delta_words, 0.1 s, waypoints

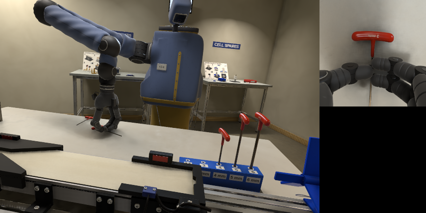R -211 337 809, 0 100 0, 55 0 83, 0, tips 0 -11 158, 15 7 160, -15 7 159. Base. Camera 1087, 2 25 97, 100 -8 0

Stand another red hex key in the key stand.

R up 18 away 1 open 1t500501499i500499499m500499499 B500500500
